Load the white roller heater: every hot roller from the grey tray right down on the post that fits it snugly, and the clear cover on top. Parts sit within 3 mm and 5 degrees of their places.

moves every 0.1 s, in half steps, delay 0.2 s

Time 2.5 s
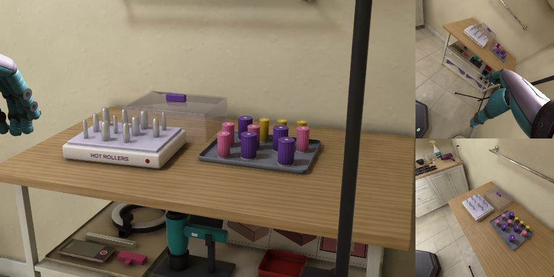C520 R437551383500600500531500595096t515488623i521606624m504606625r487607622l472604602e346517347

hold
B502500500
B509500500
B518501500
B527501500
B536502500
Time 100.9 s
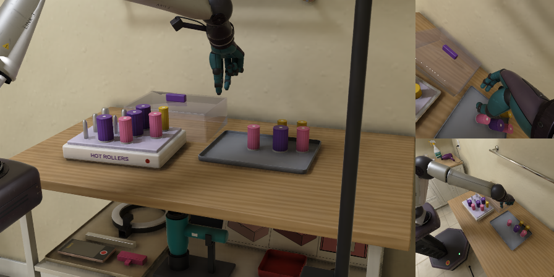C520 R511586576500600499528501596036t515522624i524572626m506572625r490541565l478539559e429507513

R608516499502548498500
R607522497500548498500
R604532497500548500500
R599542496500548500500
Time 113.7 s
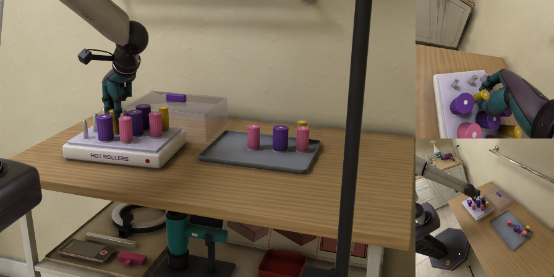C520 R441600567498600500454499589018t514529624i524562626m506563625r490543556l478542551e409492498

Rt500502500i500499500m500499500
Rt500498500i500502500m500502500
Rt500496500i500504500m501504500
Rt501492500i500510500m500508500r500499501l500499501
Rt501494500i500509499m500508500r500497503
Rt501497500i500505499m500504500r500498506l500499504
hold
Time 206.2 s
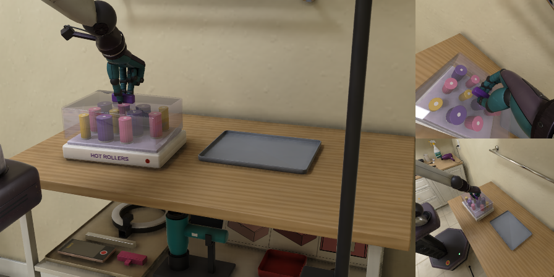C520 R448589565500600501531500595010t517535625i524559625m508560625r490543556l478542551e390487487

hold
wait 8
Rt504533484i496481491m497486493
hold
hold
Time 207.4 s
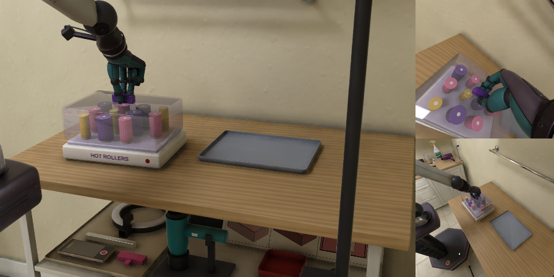C520 R448589565499600500531500595010t517535625i524559625m508560625r490543556l478542551e391487487

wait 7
R499498496
hold
R499498494
R499498494
R498498492
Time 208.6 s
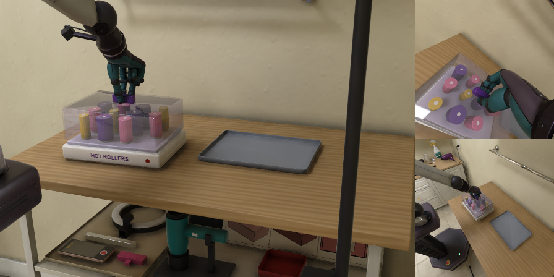C520 R448589565499600500531500595010t516535624i525560625m505560625r490543556l478542551e391487487

R498496492
R496496493
hold
R499498494
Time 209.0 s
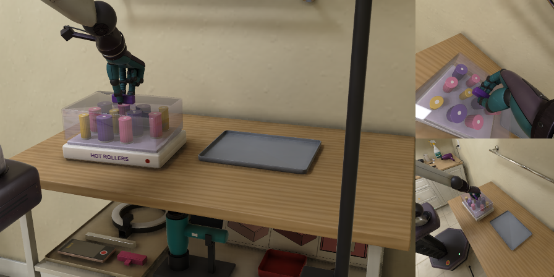C520 R447589565499600500531500595010t516535624i525559625m505560625r490543556l478542551e390487487

hold
hold
R499498496502498500500
R499498494
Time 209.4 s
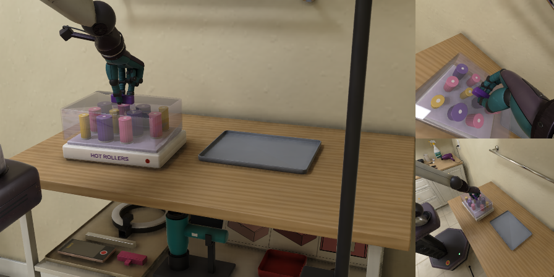C520 R447589564499600500531500595010t516535624i525559625m505560625r490543556l478542551e390487486

R499498494504500499500
R499498494506500499500
R499498494506500499500
R499500494506500499500t504533484i495480491m500485492
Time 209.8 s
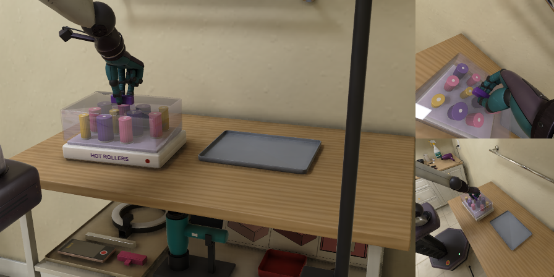C520 R447589563500600502530498595010t516535624i525559625m505560625r490543556l478542551e391486485

R498500492
R499500494504500499500i497481492
R499500496504500499500i501483493m500486493
hold
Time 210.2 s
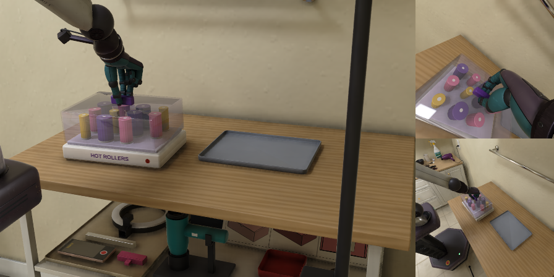C520 R447589563501600504530496595010t515535624i519560625m506559625r490543556l478542551e391486484

R500500498
Rt503533485i498481492m498487494
hold
hold
hold
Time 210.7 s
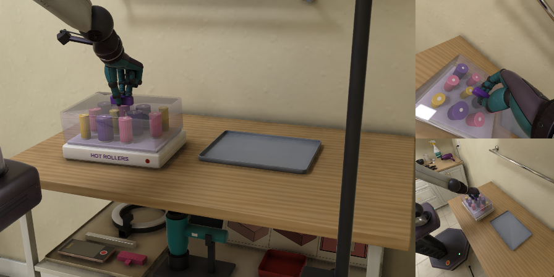C520 R447589563501600505530495595010t516535624i523560625m507560625r490543556l478542551e391486483

R498500498500500498500
R496500501499500496500
hold
R496498501499500496500
R496498501499500496500
Rt503533484m499486492
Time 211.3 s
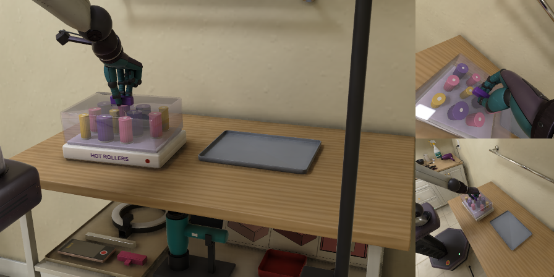C520 R447589563502600505530495595010t516535624i522560625m507560625r490543556l478542551e391486483

hold
R500496500
Rm497486493
R500496502500498500500
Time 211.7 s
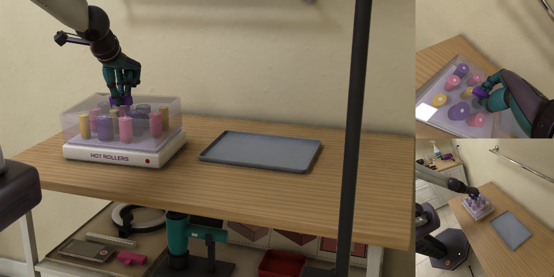C520 R446589563504600504530495595010t516535624i523560625m508560625r490543556l478542551e390486483

R502496502
hold
R502498502500498500500
hold
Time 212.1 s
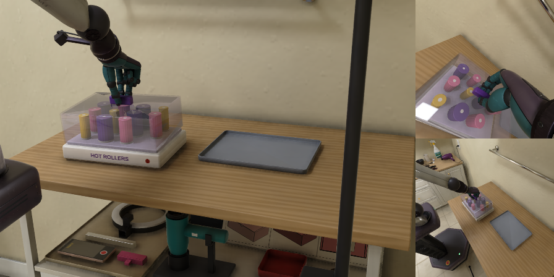C520 R446589564504600504530495595010t515535624i522560625m506560625r490543556l478542551e390486483

R500498502
R500498502502498500500
hold
hold
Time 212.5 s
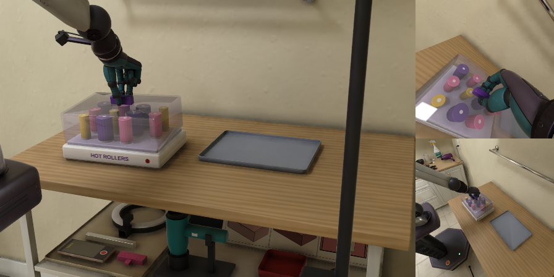C520 R446589564504600504529495596010t515535624i522560625m505560625r490543556l478542551e391486484

R502498500500498500500
hold
R502496500
hold
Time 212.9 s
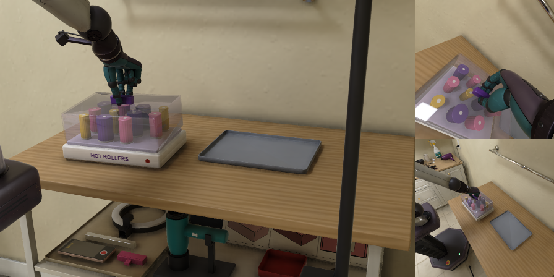C520 R446589565504600505528494596010t515535624i522560625m505560625r490543556l478542551e391486484

hold
Rt503532485i498482493m500485493
hold
hold
hold
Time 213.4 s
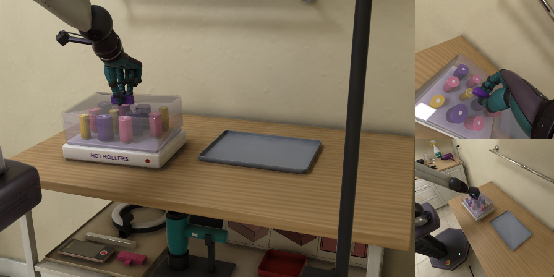C520 R447589565504600504528495596010t515535624i522560625m506560625r490543556l478542551e391486485

R502498500
R502500500500500502500
hold
R504502497501500504500
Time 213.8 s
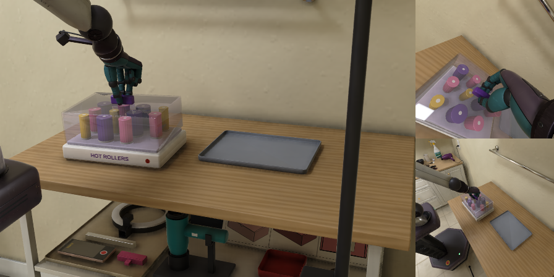C520 R447589565504600504528495596010t515535624i522560625m507560625r490543556l478542551e391486485

R504502499501500504500
R504504499499500504500
R502504502
R502502502496500503500
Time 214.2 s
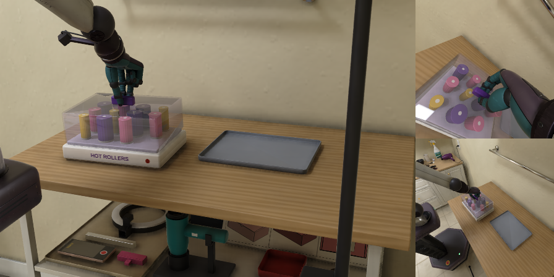C520 R447590565502600504528495596010t515535624i522560625m507560625r490543556l478542551e391487486

R502500502496500501500
R500500502496500501500
R500502502
R500502500
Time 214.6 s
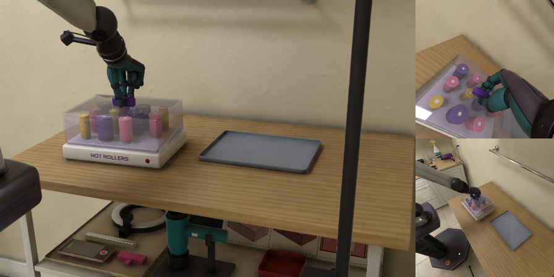C520 R447591565500600502528498596010t515535624i522560625m507560625r490543556l478542551e392487488

R500504498
hold
R500506498
R500508498
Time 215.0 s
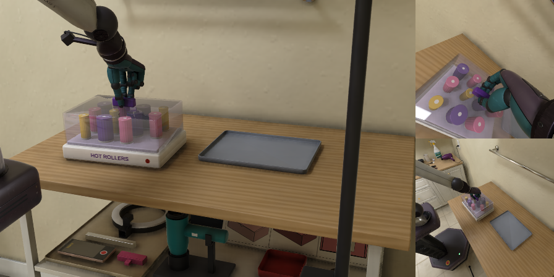C520 R447591566500600502528498596010t515535624i522560625m507560625r490543556l478542551e392487489

R500498498
hold
hold
hold
hold
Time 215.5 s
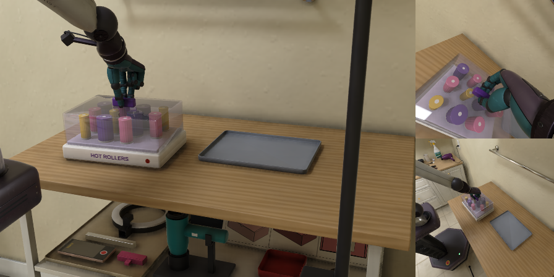C520 R447591566500600502528498596010t515535624i522560625m507560625r490543556l478542551e392487489

hold
R500500500t501528488i498485494m499487494
Rt500512496i499493498m500495498
Rt500499500i500501500m500501500
Rt500497500i500503500m500503500
R500500498t500496500i500505500m500505500
Rt500489500i500510500m500510500r500498504l501498503
Rt500489500i501507500m500507500l500499503
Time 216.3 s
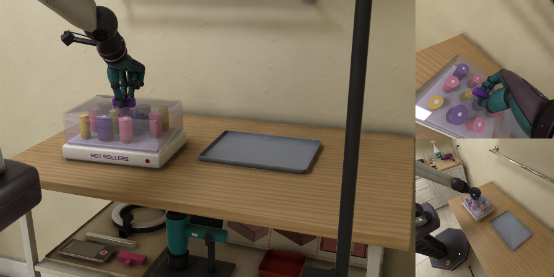C520 R447591566500600502528498596014t515532625i522561626m507561625r490543556l478542551e392487489

Rt500490500r500498507l501498505
Rt500493499r500500504
Rt500496499r500500504
Rt500498500r500500502l500500502
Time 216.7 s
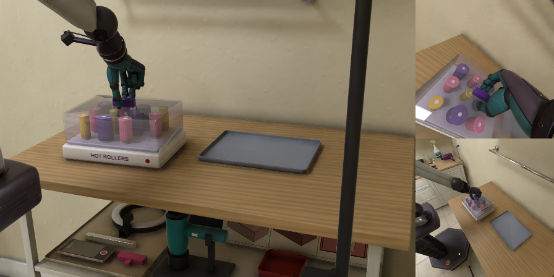C520 R447591566500600502528498596032t515523624i523570625m507570625r490541560l478540554e392487489

Rt500503501r500500502
Rt500504501r500500502l500500502
Rt500505500
Rt500505500r500499501
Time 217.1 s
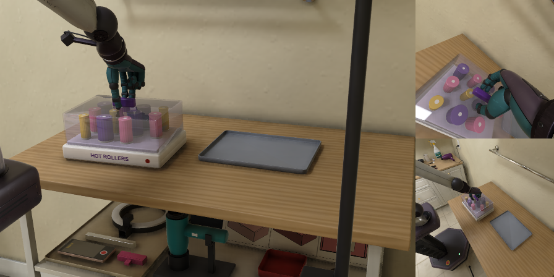C520 R447591566500600502528498596035t515519624i523570625m507570625r490541564l478539557e392487489

Rt500504500l501500501
Rt500503500
R500494498t499492500i501510500m499510500
R502480498t499476500i501521500m499522500
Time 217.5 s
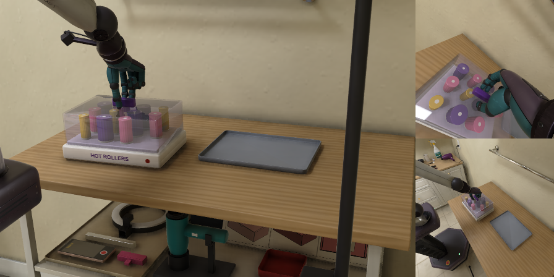C520 R447591566500600501528499596031t515524625i523570625m507570625r490540566l479539559e392487489

R505460497t500463498i500531500m500531500
R509438494m500526499
R518420488t501485497m500515499
R530406478t500497499i500504498
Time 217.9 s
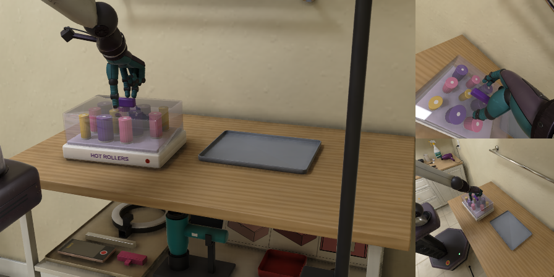C520 R448588566500600502528498596087t515495625i524598626m506597626r490540566l479539559e391487487

R544400467
R559402458
R568410452
R570424451
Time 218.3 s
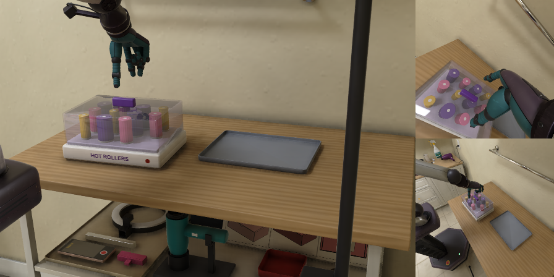C520 R452573562500600502528498596096t515488623i523601626m506606625r490540566l479539559e390486479

R564440452
R553456461
R539470470
R523482481
